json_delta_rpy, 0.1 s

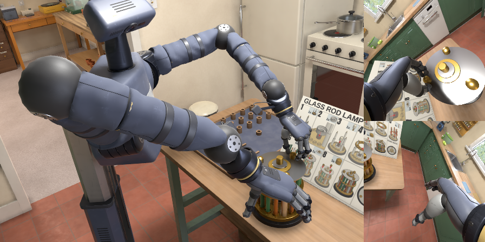R 414 -372 340, 0 0 -100, 100 0 0, 96, tips 15 -12 123, 21 106 124, 4 106 125, -13 107 122, -28 104 102. L 561 15 204, 0 0 -100, -61 79 0, 28, tips 15 -24 124, 25 -67 125, 6 -67 125, -10 -42 57, -22 -41 52. Base. Camera 287 -917 892, -8 87 -49, 99 3 -11

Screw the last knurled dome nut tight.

{"left": {"grip": 0.31, "thumb": {"thumb_x": -0.3, "thumb_y": -2.5, "thumb_z": -0.2}, "little": {"little_x": 0.1, "little_y": 1.1, "little_z": -0.1}}}
